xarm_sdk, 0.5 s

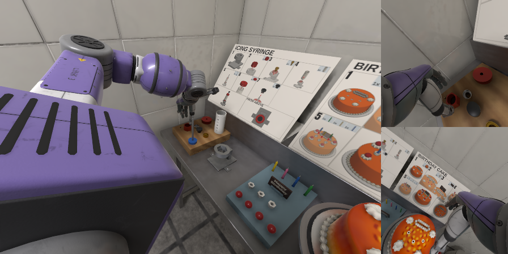R 477 -85 386, 0 0 -100, 100 0 0, 96, tips 15 -12 123, 21 106 124, 4 106 125, -13 107 122. L 445 568 99, 0 0 -100, -11 -99 0, 52, tips 15 -14 124, 24 -81 126, 6 -80 125, -10 -40 66. Base. Head 58 35. Camera 152 75 458, 43 69 -58, 85 -53 0
right.set_servo_cartesian([477.2, -85.2, 385.6, 180.0, 0.0, 90.0])
right.set_gripper_position(850)
right.move_thumb(14.9, -11.9, 123.1)
right.move_index(21.1, 105.6, 124.2)
right.move_middle(3.9, 106.2, 125.3)
right.move_ring(-12.5, 106.7, 121.6)
left.set_servo_cartesian([444.7, 567.9, 99.0, 180.0, 0.1, -6.6])
left.set_gripper_position(460)
left.move_thumb(15.2, -13.5, 124.3)
left.move_index(23.8, -80.5, 125.6)
left.move_middle(5.8, -80.5, 125.4)
left.move_ring(-10.0, -40.3, 65.7)
base.move(0.0, 0.0, 0.0)
head.move(58.0, 35.4)

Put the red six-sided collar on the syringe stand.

right.set_servo_cartesian([477.3, -85.2, 385.6, 180.0, 0.0, 90.0])
left.set_servo_cartesian([443.9, 568.3, 62.1, 180.0, 0.1, -6.6])
left.set_gripper_position(458)
left.move_thumb(15.2, -14.3, 124.3)
left.move_index(23.8, -80.7, 125.7)
left.move_middle(5.8, -80.0, 125.3)
left.move_ring(-10.0, -40.3, 65.6)
base.move(0.0, 0.1, 0.0)
